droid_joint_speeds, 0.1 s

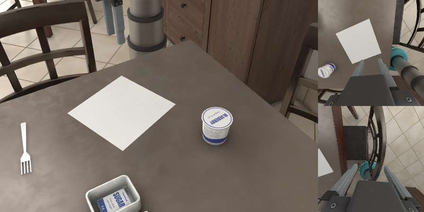R joints 94 16 -100 92 -86 81 -104, 400 20 1015, 0 0 -100, 0 -100 0, 80. L joints -31 62 26 124 66 -97 27, 238 379 939, 0 -1 -100, 15 -99 1, 40. Torso joints 324. Camera 433 1040 1338, -30 -66 -68, -90 44 -2

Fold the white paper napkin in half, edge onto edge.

[0.00, 0.00, 0.00, -0.02, 0.00, 0.00, -0.01, 0.00, 0.00, -0.14, -0.02, -0.77, -0.15, 0.33, -0.31, 0.68, 0.000]
